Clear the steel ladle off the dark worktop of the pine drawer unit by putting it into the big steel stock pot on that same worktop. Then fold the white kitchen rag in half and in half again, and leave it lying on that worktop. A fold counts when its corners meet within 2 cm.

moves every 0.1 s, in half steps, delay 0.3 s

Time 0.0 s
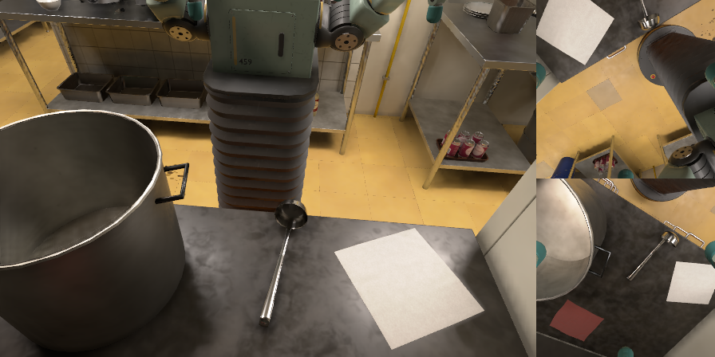C544 R474532380500600500600500492142t500418647i571541647m429541647e435500433 L554533387500600500400500508142t500582647i571459647m429459647e598503434

R498498504 L498498504
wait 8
R501502502t500501500i499500500m501500500
R513522498t500509500i492496500m508496500
R530548491500502500500t500512500i490494500m510494500
R547576483500504500500t500511500i491494500m509494500
R558594478t500508499i491495499m509495499
R564604476499504498500t500506500i491495500m509495500
R566608475499506498500t500505500i491495500m509495500
R566608475t500506500i490494500m510494500
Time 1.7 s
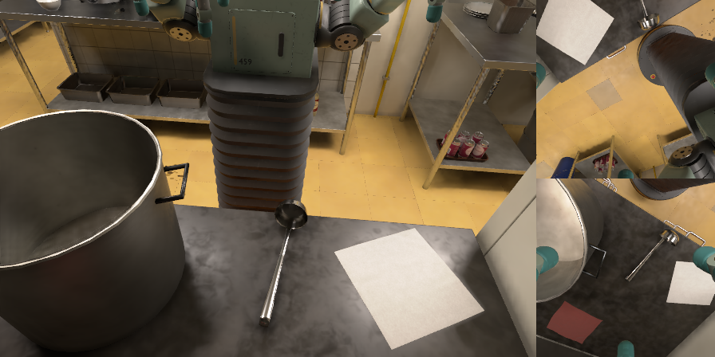C544 R479540378500600500600500491124t500430647i561535647m439535647e435503428 L554533387500600500400500508142t500582647i571459647m429459647e598503434

R564608476499506498500t500507500i490494500m510494500
R561610478t500508500i490494500m510494500
R556612479499504498500t500508500i490494498m510494498
R555614480500504500500t500508500i490494494m510494494
R550616481500506500500t500508500i490494490m510494490
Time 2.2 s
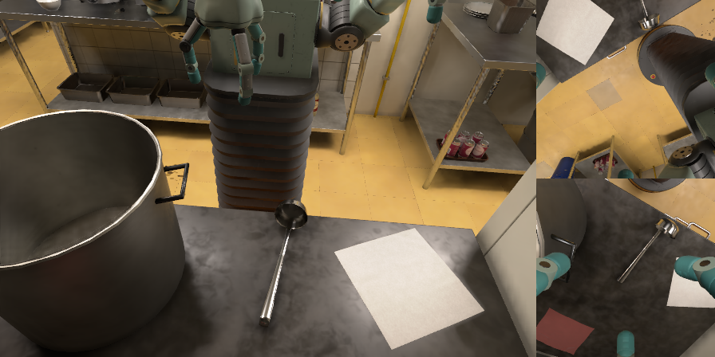C544 R494564372500600500599500487096t500440647i546527647m454527647e439514415 L554533387500600500400500508142t500582647i571459647m429459647e598503434

R546618484t500509499i495497494m505497494
R541620485499504498500t500512493i496498494m504498494
R538622488499504498500t500512490
R532624489t500509494i497498499m503498499
R527624490t500509499i488493494m512493494
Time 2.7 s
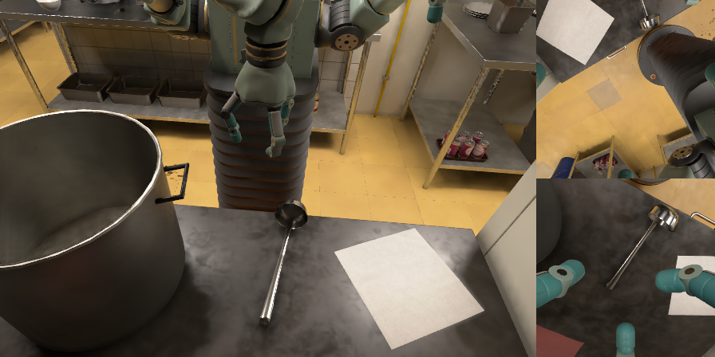C544 R507591367499600501599501484063t500453647i531518638m469518638e447529404 L554533387500600500400500508142t500582647i571459647m429459647e598503434

R524626492t500499501i500500499m500500499
R520626493t500500497i502501500m498501500
R515626497t500498496i506504502m494504502
R509620499
R506614501
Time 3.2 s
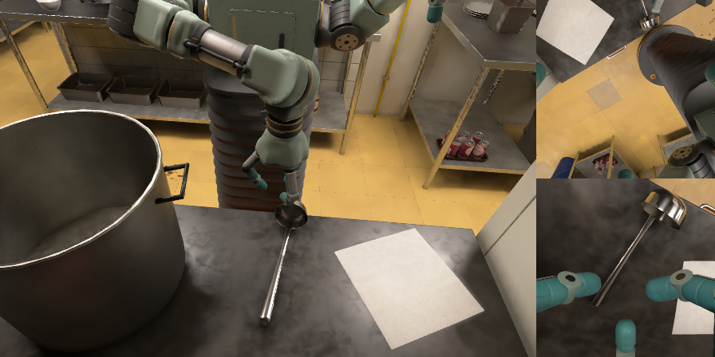C544 R515619363500600501598501482041t500468639i523513633m477513633e454547396 L554533387500600500400500508142t500582647i571459647m429459647e598503434

R503598500
R500582503i501500500m499500500
R500560503
R498544504
R497524502
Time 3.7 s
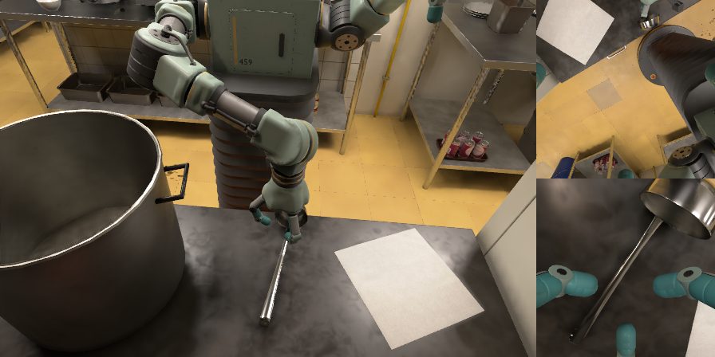C544 R517646362500600501598501482052t500466635i529517635m471517635e458565393 L554533387500600500400500508142t500582647i571459647m429459647e598503434

hold
hold
hold
hold
R500496503
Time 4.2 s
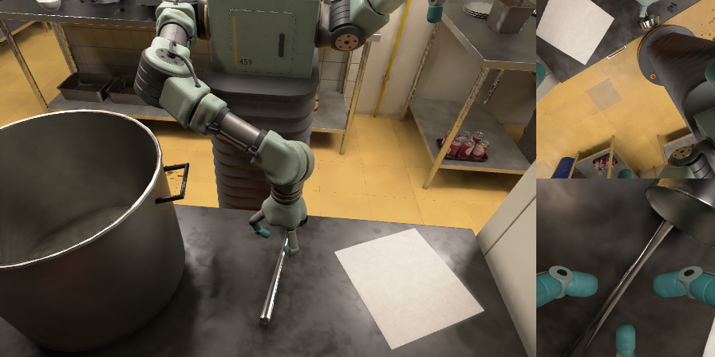C544 R517656362500600500598500482052t500466635i530517635m470517635e459572392 L554533387500600500400500508142t500582647i571459647m429459647e598503434

R502506503499504498500t500505498i496498498m504497498
R510522503499508498500
R512536503499510498500t500504498i496498498m504498498
R510542503500508500500i497498499m503499499
R504538502i495497499m505498499
R502532503t500501500
R500520503t500502499i494497497m506496497
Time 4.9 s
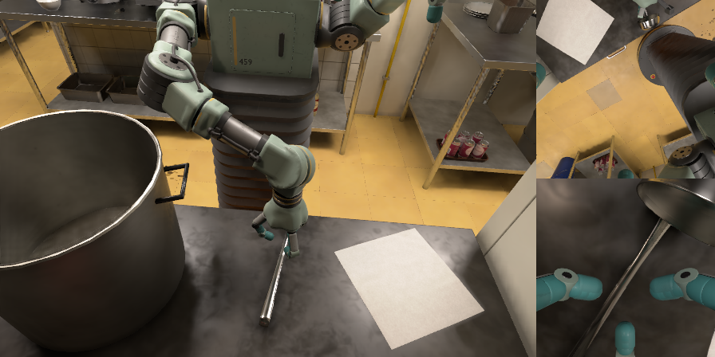C544 R519660363500600500598500478044t500470633i526515633m474515633e460574392 L554533387500600500400500508142t500582647i571459647m429459647e598503434

Rt500505500i498499500m502499500
Rt500506498i495497498m505497498
Rt500510495i489493494m511494494
Rt500500499i499499500m501499500
Rt500498502i505503503m495503503
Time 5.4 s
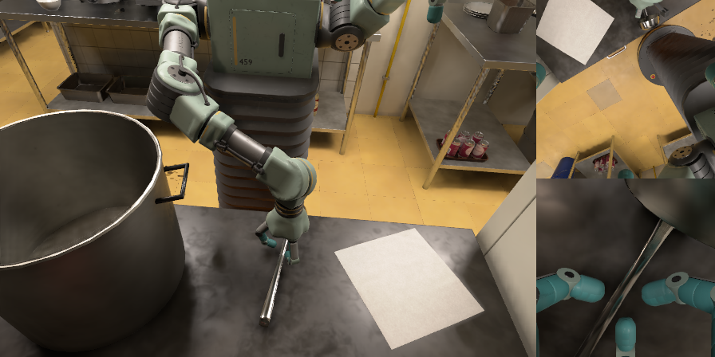C544 R520667362500600500597500476032t500473632i520512631m480511631e462580393 L554533387500600500400500508142t500582647i571459647m429459647e598503434

hold
hold
R496496505
R496494505
hold
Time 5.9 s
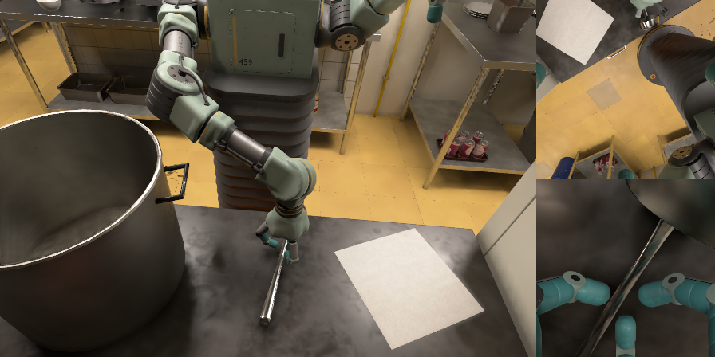C544 R520667362500600500597500476029t500477632i519511632m481511632e462580393 L554533387500600500400500508142t500582647i571459647m429459647e598503434

hold
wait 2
R498500504
R498504504
R498508504
R497510502
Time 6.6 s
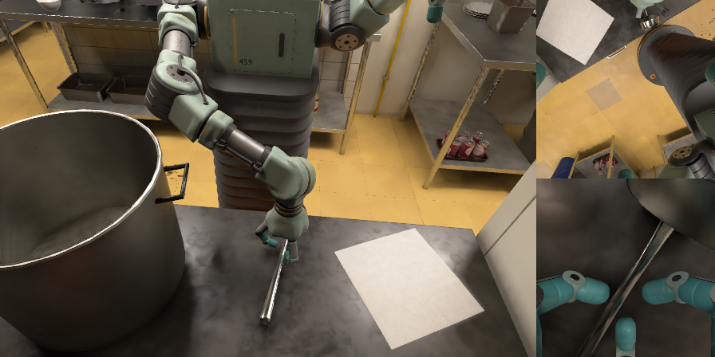C544 R520666363500600500597500476032t500476632i521512632m479512632e462579393 L554533387500600500400500508142t500582647i571459647m429459647e598503434

R497510502
R498508504
R500508503
R500508503
R498508501
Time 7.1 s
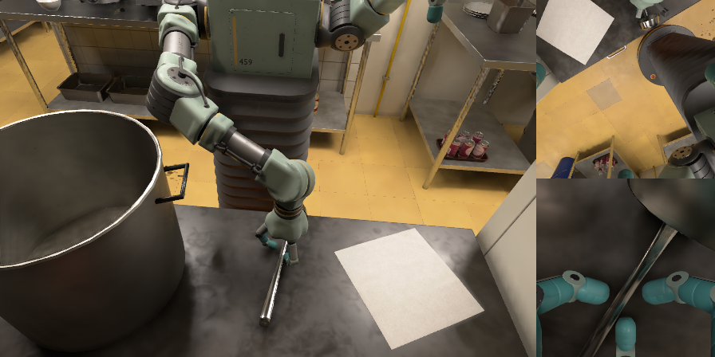C544 R519668363500600500597500476032t500476632i521512632m479512632e462581393 L554533387500600500400500508142t500582647i571459647m429459647e598503434

R497508502
R498496504
R497496502
hold
hold
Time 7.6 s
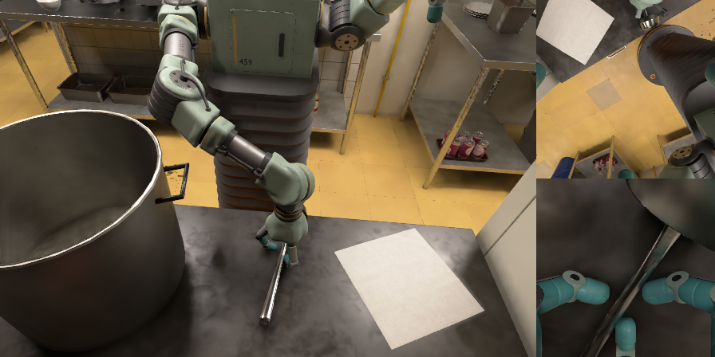C544 R520670363500600500597500476032t500476632i521512632m479512632e462582393 L554533387500600500400500508142t500582647i571459647m429459647e598503434

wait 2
Rt500502500i499499500m501499500
Rt500505500i496498500m504497500
R498498504t500505500
Rt500504500i496498500m504498500
Rt500503500i496497500m504498500
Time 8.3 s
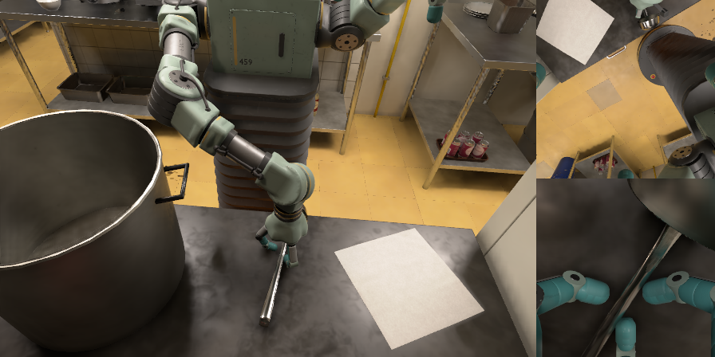C544 R520670363500600500597500476032t500477632i521512632m479512632e462582393 L554533387500600500400500508142t500582647i571459647m429459647e598503434

Rt500503500i496497500m504498500
R498500501t500503500i496497500m504497500
Rt500501500i496498500m504497500
Rt500498500i496497500m504497500
Ri496497500m504497500
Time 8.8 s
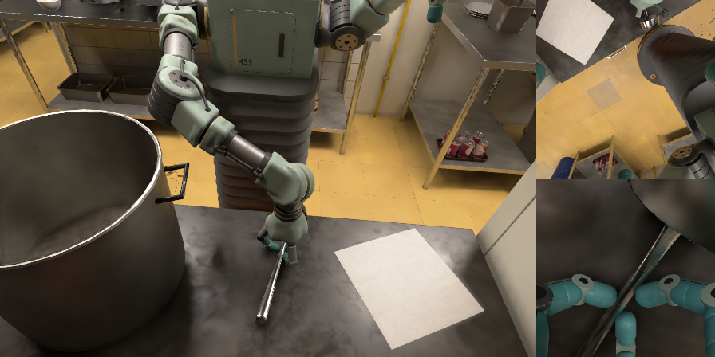C544 R520670363500600500597500476018t500483632i515509633m485509632e462582393 L554533387500600500400500508142t500582647i571459647m429459647e598503434

R497498502i496497500m504497500
Ri496497500m504497500
R495500504i496497500m505497500
Ri495497500m505497500
R498500504t500502499i497497499m503498499
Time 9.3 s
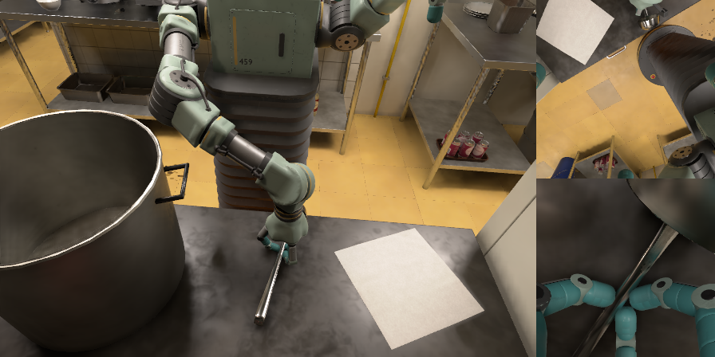C544 R520670363500600500597500476012t500481633i510506633m490506633e462582393 L554533387500600500400500508142t500582647i571459647m429459647e598503434

Rt500505498i496497496m504497496
Rt500506497i495496495m505497495
Rt500506498m505497496
hold
hold
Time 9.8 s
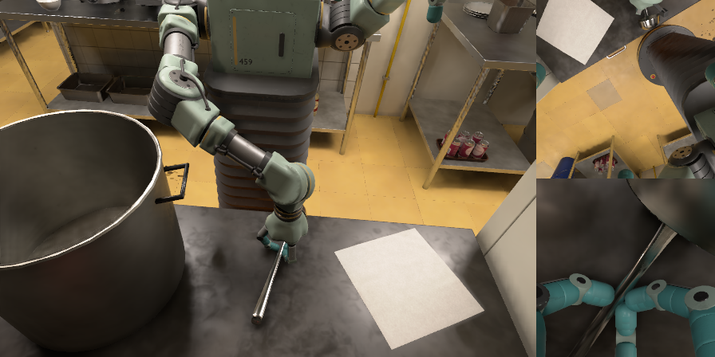C544 R520670363500600500597500476007t500481633i507505633m493504633e462582393 L554533387500600500400500508142t500582647i571459647m429459647e598503434

R498478504 Lt500494500i495503500m505503500
R498452504 Lt500488500i489506500m511506500
R498418501 Lt500489500i490506500m510506500
R498390504 Lt500491500i491505500m509505500
R498372504 Lt500494500i490506500m510506500
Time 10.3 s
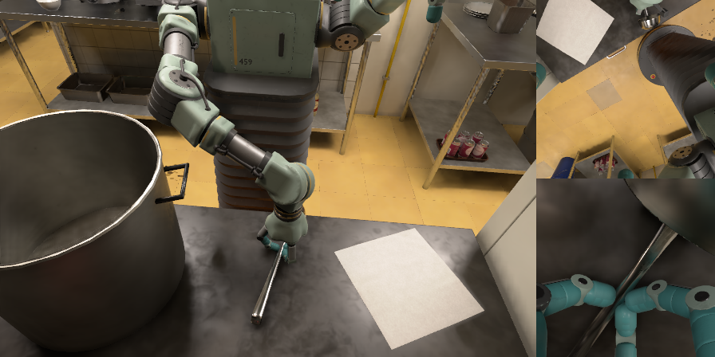C544 R520670363500600500597500476006t500483633i507504633m493504633e462582393 L554533387500600500400500508142t500580647i570460647m430460647e598503434

R498364504 L498500504t500495500i490506500m510506500
R498364504 L500510497500494500500t500495500i491505500m509505500
R500364503 L503526488500490500500t500493500i490506500m510506500
R500366503 L509542479500482500500t500492500i490506500m510506500
R498366501500502500500 L513554471500478500500t500492500i490506500m510506500
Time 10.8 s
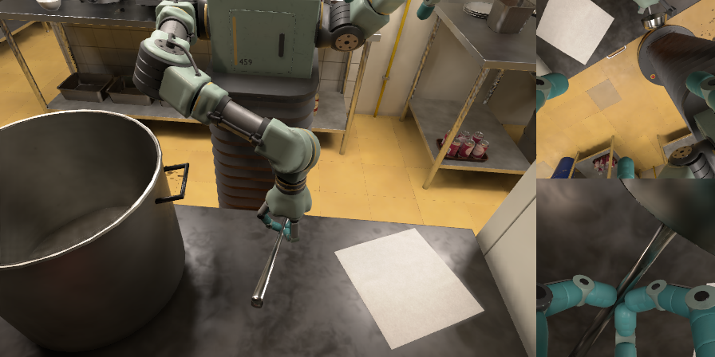C544 R520647363500600499597499476006t500483633i507504633m494504632e459565393 L554533387500600500400500508109t500565647i553470647m447470647e598503434

R497364502 L515562467500474500500t500492500i490506500m510506500
R495364504 L515566467500474500500t500491500i490506500m511506500
R492364503 L515568467500474500500t500491500i489506500m511506500
R485366503 L514570465499474498500t500489500i489506500m511506500
R472370503 L514570465499474498500t500488500i495503500m505503500
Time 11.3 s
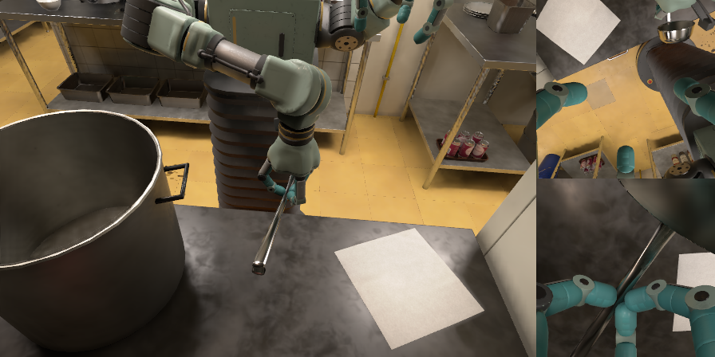C544 R520617363500600499597499476005t500483633i507504633m494504632e458546397 L557543382500600501400500494079t500554647i539478647m461478647e602509429

R454376501 L516570464498476501500t500488500i495503500m505503500
R430388499 L516570464498476501500t500487500
R410404498 L514570465500476500500t500493498i489507496m511506496
R392426497 L514570468499476498500t500497500i499500500m501500500
R379446496 L514572468499476498500t500498500
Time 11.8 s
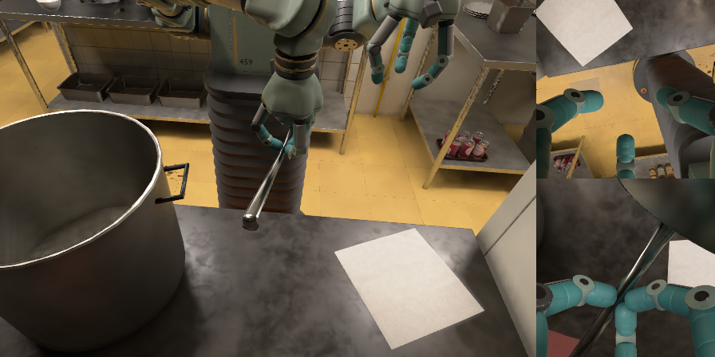C544 R516587362500600499597499476005t500483633i507504633m494504632e457530404 L561559373500600501403500474049t500537647i526485647m474485647e608519422

R370466495501502502500 L514572468500476500500
R368480494 L515572469500476500500i502499500
R368492494 L513572471500476500500m499500500
R366496495 L515574472497474500500
R366498495 L513574473498474501500
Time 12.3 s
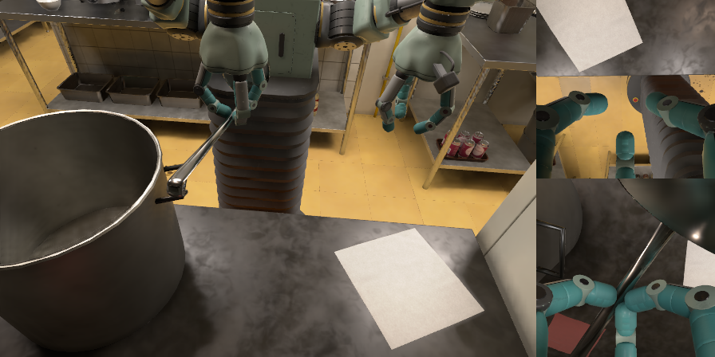C544 R492572360501600499597499475005t500483633i507504633m494504632e441521410 L565576365500600500410500456039t500528647i523486647m477486647e611529416

R366496495 L513574473500474500500
R366496495 L511574475500472500500
R366498495 L511576475499472498500
R366498495 L511576477499472498500
R369502496 L511576477499472498500
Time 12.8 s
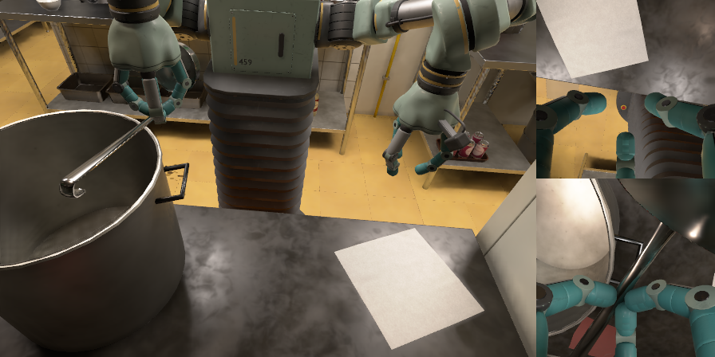C544 R462571358500600500597500475005t500483633i507504633m494504632e420521416 L568593358500600501420500439039t500528647i524486646m476486647e614539412

R373516495 L510576480498470501500
R384540497 L510576483498470501500
R414574498 L508574484498472501500
R446604500 L507572485500472500500
R476622500 L506572488500472500500
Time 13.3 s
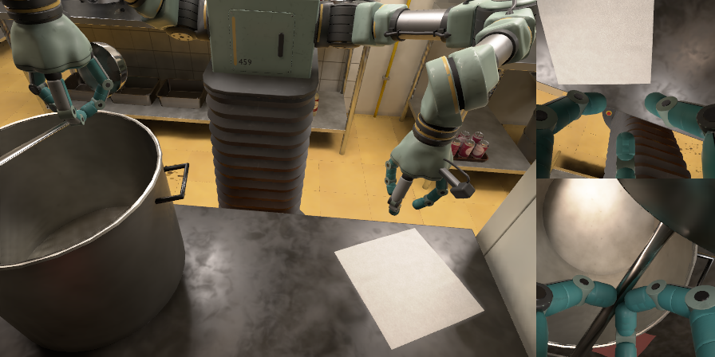C544 R433572356500600500597499475005t500483633i507504633m494504632e406523422 L571611352500600501436501423039t500528647i524486646m476486647e614549408

R492628503 L506570491500470500500
R500628503 L504568492499472498500
R502628503 L504566495499472498500
R502628503 L503560498500474500500
R501628504 L503554500498476501500
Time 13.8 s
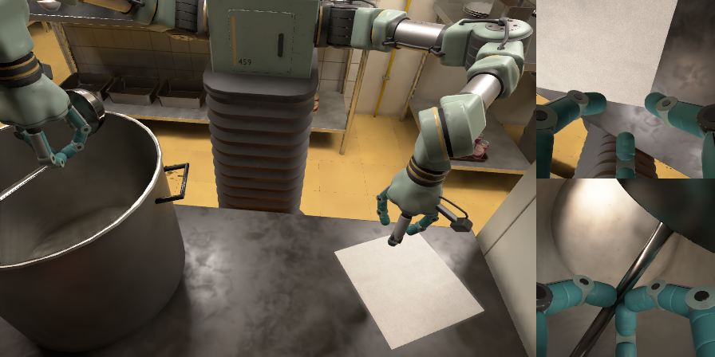C544 R420595355500600500597500475005t500483633i507504633m494504632e394536422 L573628348500600501455501411039t500528647i524486646m476486647e615560405

R501622504 L502546499498480501500
R501612504 L501542502500482500500
R501596504e503556480 L500536503500484500500
R501580504e506544484 L500532503500486500500
R500560503 L500526503497490500500
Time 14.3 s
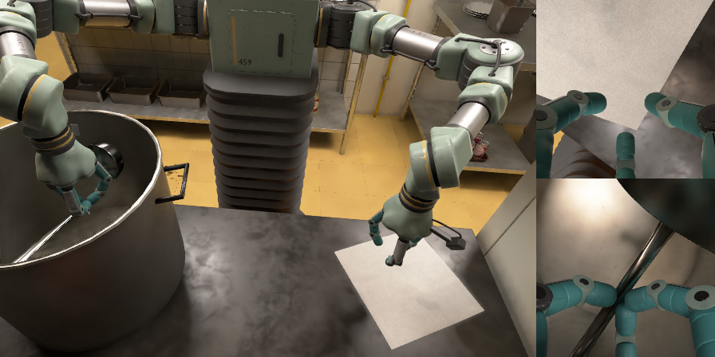C544 R420625355500600500597500475005t500483633i507504633m494504632e390552418 L574642347500600501474501404039t500528647i524486646m476486647e614568403

R500542503 L500518503499492498500
R500524503 L501510504
L500504503500498500500
hold
hold
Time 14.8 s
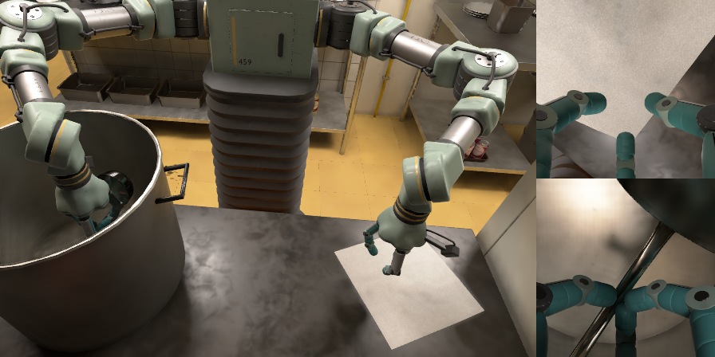C544 R420643355500600500597500475005t500483633i507504633m494504632e389562416 L573650347500600500483500401039t500528647i524486646m476486647e614572402

L502496503
hold
hold
R502496503
L501494504
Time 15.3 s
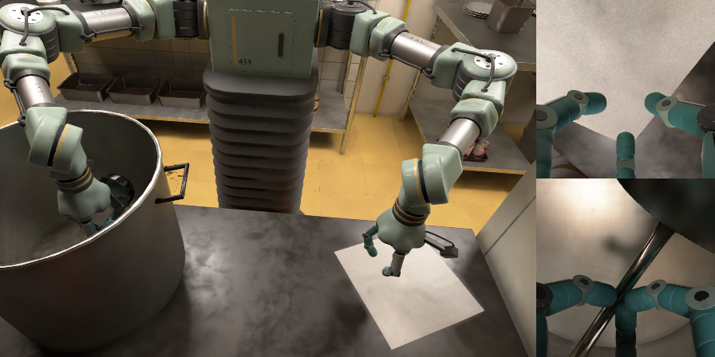C544 R420644355500600500597500475005t500483633i507504633m494504632e389563416 L573650347500600500484500401039t500528647i524486646m476486647e613573402

hold
L501494504
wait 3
R502502503
R505516504502500499500e513504488
R508538504e524504478
R508560504503498498500e533504471
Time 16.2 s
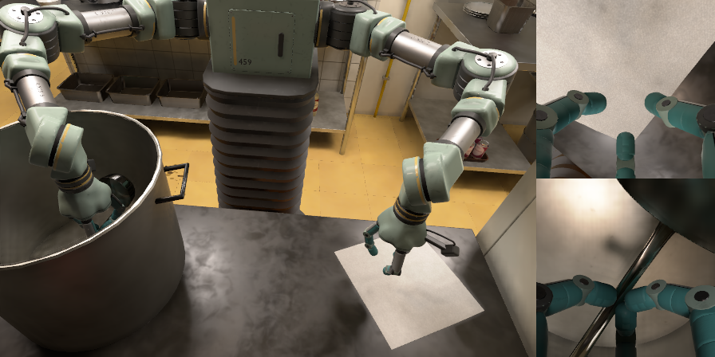C544 R421644355500600500597500475005t500483633i507504633m494504632e389562415 L574650347500600500484500401039t500528647i524486646m476486647e614572402

R508574504e540506466
R502578503e543506467
R495572504498502501500e543508467
R490556500497502502500e536508474
R491534501497502502500e524508482
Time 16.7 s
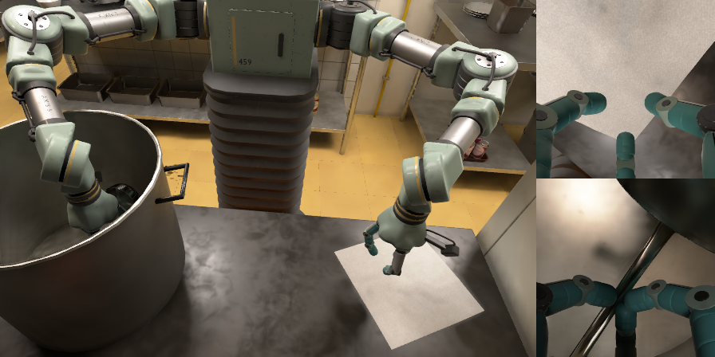C544 R422654356501600502597499476005t500483633i507504633m494504632e394563412 L574650347500600500484500401039t500528647i524486646m476486647e614572402

R494514502e515506489
hold
hold
R500496503
hold
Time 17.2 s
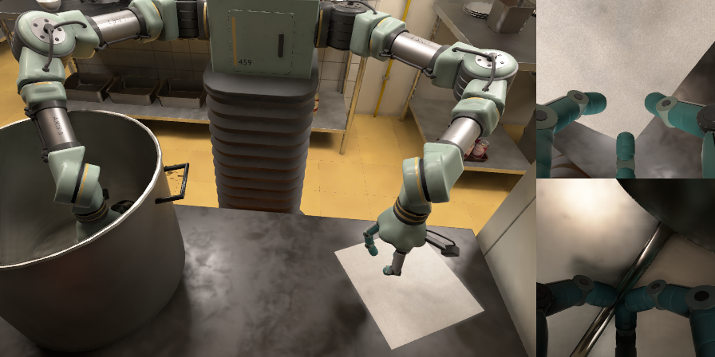C544 R421666355500600500597500475005t500483633i507504633m494504632e400563407 L574650347500600500484500401039t500528647i524486646m476486647e614572402

hold
R501500504
R501504504
R500506503e497522500
R500506503e496528498
R500506503e496524501
R500508503e500522497
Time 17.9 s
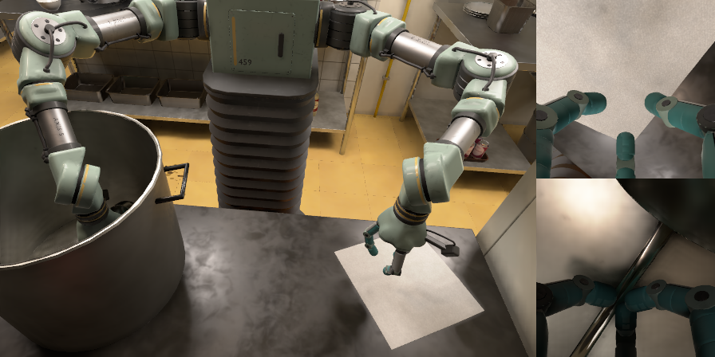C544 R421667355500600500597500475005t500483633i507504633m494504632e400564407 L574650347500600500484500401039t500528647i524486646m476486647e614572402

R500496503e506504495
Re505504496
hold
hold
hold
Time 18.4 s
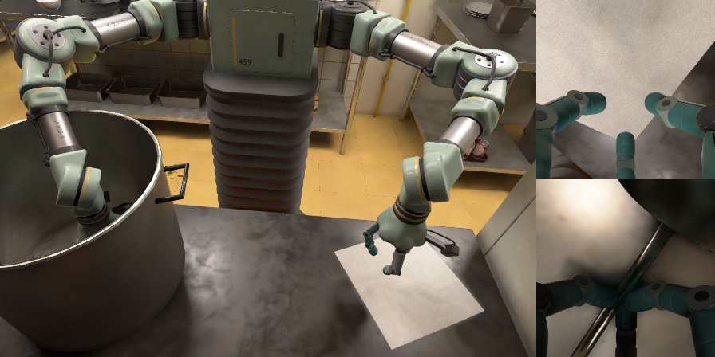C544 R421668355500600500597500475005t500483633i507504633m494504632e399567408 L574650347500600500484500401039t500528647i524486646m476486647e614572402

hold
hold
Rt500502498i498499497m501499498
R500494503t500496499i507504499m492504500e498510501
R500488503t500490501i515509500m483509500e496514501
R501468504t500489501i517509501m482510501e487504509
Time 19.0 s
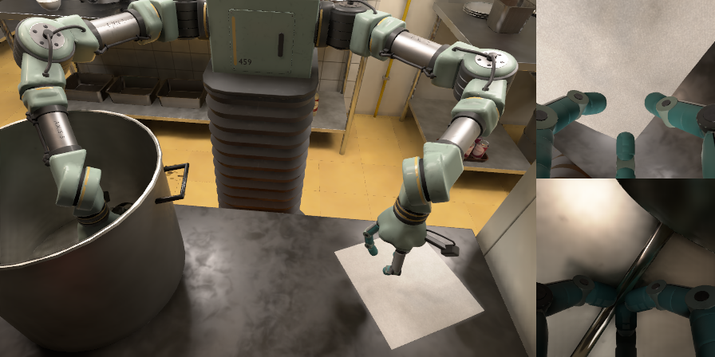C544 R421668355500600500597500475005t500483633i507504633m494504632e399566408 L574650347500600500484500401039t500528647i524486646m476486647e614572402

R501444504t500492500e481498514
R501414504t500497500e474486521
R500392503e476474522
R500380503
R500378503t500500499
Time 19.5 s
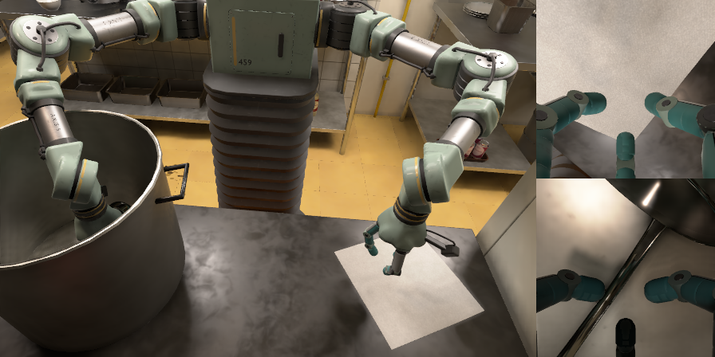C544 R421662355500600500597500475039t500472633i523513633m477513632e396566410 L574650347500600500484500401039t500528647i524486646m476486647e614572402

R502378503
R505376504
R509378506
R514378509
R518380512
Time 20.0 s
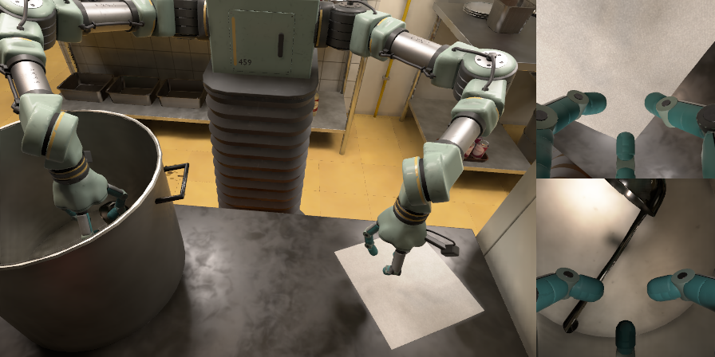C544 R421636355500600500597500475041t500471632i525514633m475514632e391556416 L574650347500600500484500401039t500528647i524486646m476486647e614572402

R522380514
R526382516
R531384519
R534392520
R533404518
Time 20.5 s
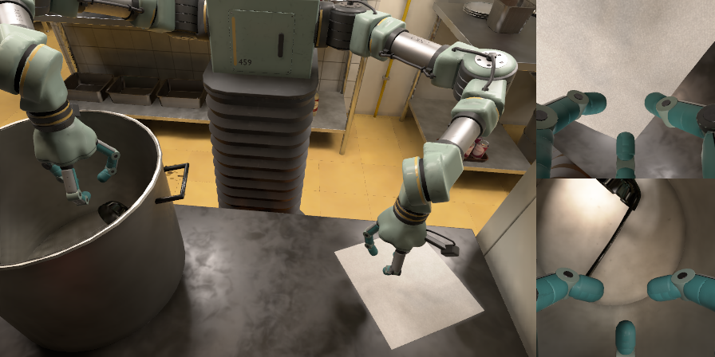C544 R424609357500600500597500475041t500471632i525514633m475514632e393541420 L574650347500600500484500401039t500528647i524486646m476486647e614572402

R529418516
R525432514e532460504
R519448513
R513462511
R506478508
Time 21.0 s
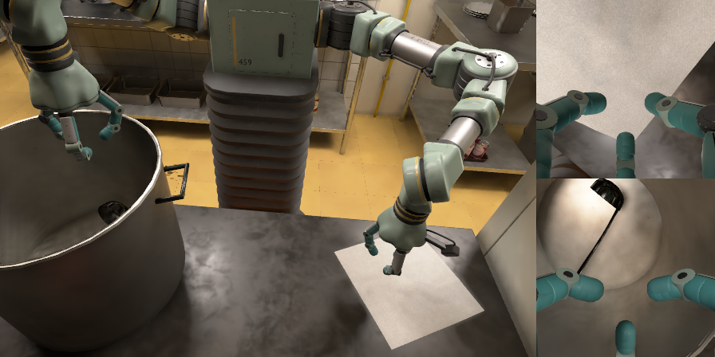C544 R431587360500600500597500475041t500471632i525514633m475514632e398528424 L574650347500600500484500401039t500528647i524486646m476486647e614572402

hold
hold
R500498503
hold
Rt500500501
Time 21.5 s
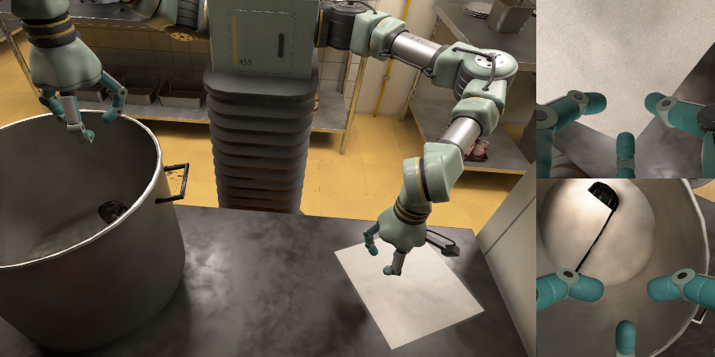C544 R434581362500600500597500475041t500471632i525514633m475514632e401523425 L574650347500600500484500401039t500528647i524486646m476486647e614572402

Rt500494506i505503505m495503506
Rt500482512i520512513m480511514
Rt500461515i531518515m469518515
Rt500459509i536521509m465521508
Rt500470502i524514502
Rt500483498i516509498m484509498
Rt500492498
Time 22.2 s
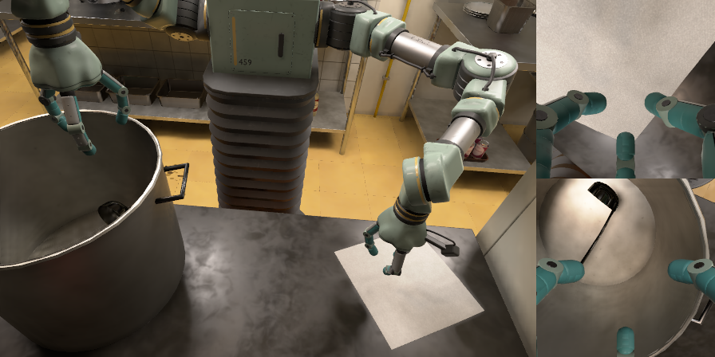C544 R434581362500600500597500475098t500443648i549528648m451528648e401523425 L574650347500600500484500401039t500528647i524486646m476486647e614572402

hold
R504498502t500505499i497499499m503498499 L500498503
R526498501500498500500t500514500i490495500m510494500 L500508503
R556498499500496500500 L500518503
R588498496500492500500t500509499i491495499m509495499 L501528502
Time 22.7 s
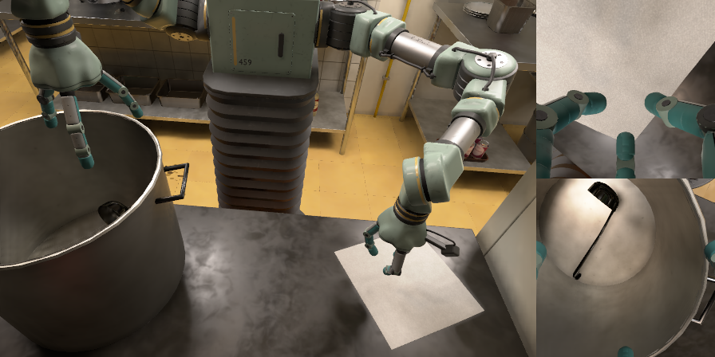C544 R434581362500600500597500475142t500419647i571540647m430540647e401523425 L574650347500600500484500401039t500528647i524486646m476486647e614572402

R610498495500490500500t500505499i491495499m509495499 L503530500
R621498494500490500500t500504500i491495500m510495500 L503532500
R627498495500490500500t500505500i490494500m511494500 L501530502
R627498495499490498500t500507500i490494500m511494500 L498530501
R623498496499488498500t500508500i490494500m510494500 L498530501
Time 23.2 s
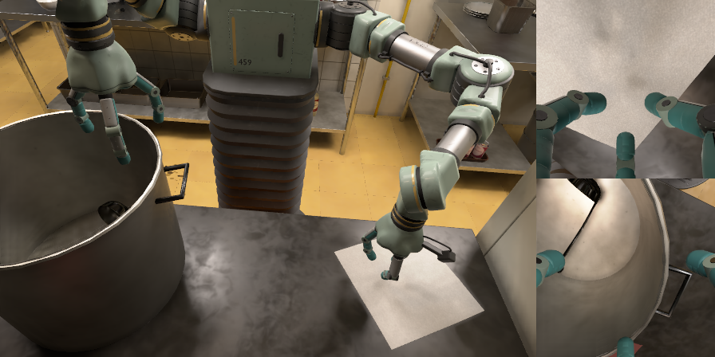C544 R450581360500600500598500479112t500435646i555532647m445531646e409522420 L574655347500600501484501401039t500528647i524486646m476486647e613575402

R615498496499490498500t500508500i490494500m510494500 L498528501
R605498496499490498500t500508500i490494500m510494500 L498526504
R591498496499492498500t500508500i490494500m510494500 L498522504
R575498498500494500500t500508500i490494500m510494500 L497518502
R556496499500494500500t500512500i489494500m510494500 L497512502
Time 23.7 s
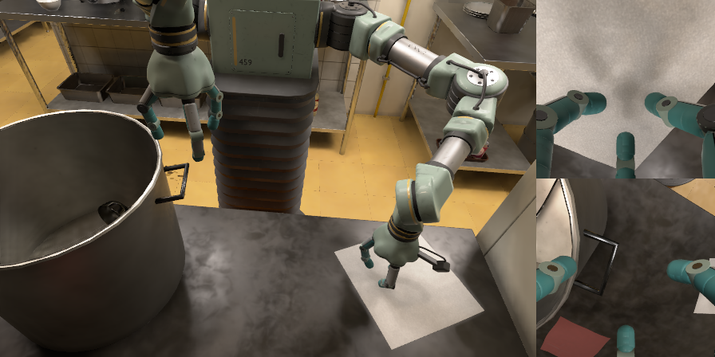C544 R478581359500600500599500487082t500446647i541524647m461523647e428522412 L574663346500600501484501401039t500528647i524486646m476486647e612579401

R538498502t500512500i491495500m504497500 L497508502
R521498502t500512500i495497500m504497500
Rt500512500i497498500
Rt500506498i490494496m511494496 L500502503t500501500m499500500
Rt500502500i499499500m501500500
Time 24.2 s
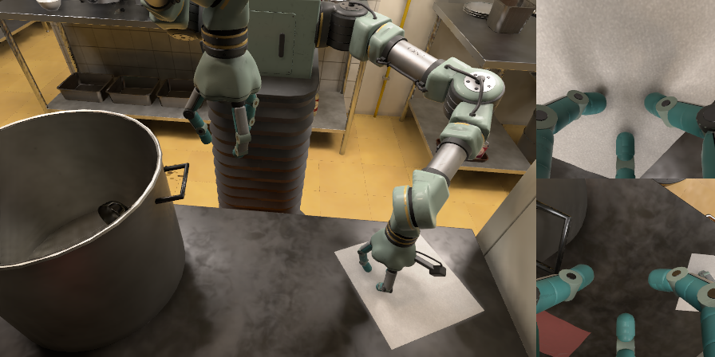C544 R493581358500600500600500492050t500462647i526515647m473515647e442523408 L574666346500600500484500401039t500528646i524486646m476486647e611582401

Rt500505499i494496498m506497498
Rt500514496i486492494m514492494
Rt500500501i501501500m499501500
R495498504t500496502i508505503m493504503 Li501500501
R494498502 Lt500501501
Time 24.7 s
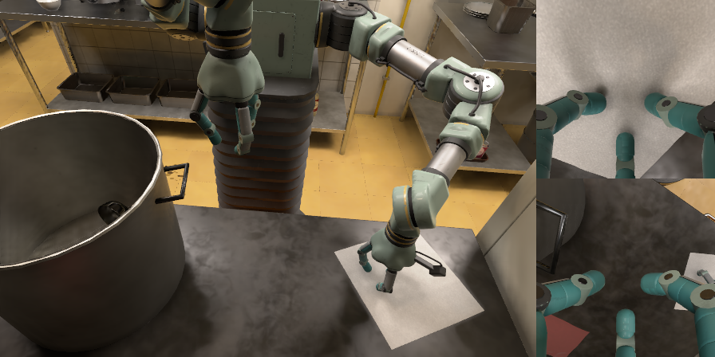C544 R494581358500600500600500492033t500473646i519511645m480512645e444523408 L574666346500600500484500401039t500528646i524486646m476486646e611582401

hold
Lm499500501
hold
hold
L492502506500504500500t500502501
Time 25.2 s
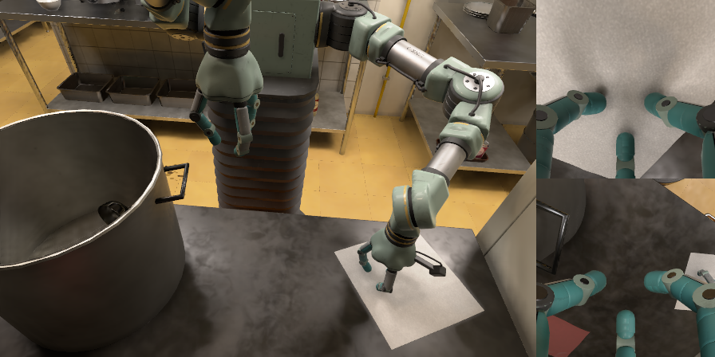C544 R493581358500600500600500492039t500472647i524514647m476514647e443523408 L574666346500600500484500401040t500527647i524486647m476486646e611582401

L477502509500508500500
L453502514500516500500t500502500
L429502521500522500500
L413502526500528500500
L403502530500532500500m498500500
L403502530500534500500t500499500
L405502529500534500500
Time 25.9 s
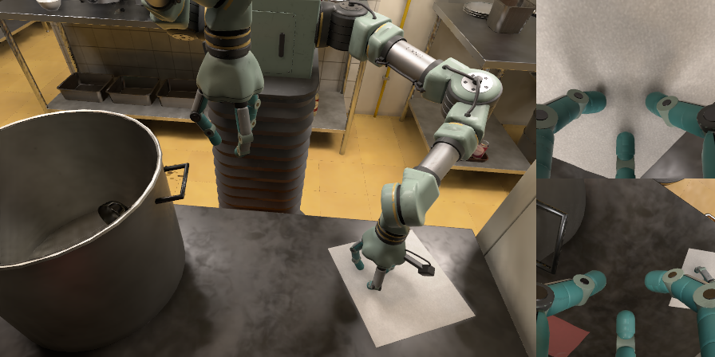C544 R493581358500600500600500492040t500472647i524514647m476514647e443523408 L568666348500600500476500403040t500529647i525486647m476486647e609582399

L413502526501530502500i499500500m498499501
L422502524501526502500
L436502521501520502500
L451502518500516500500
L468502513500512500500
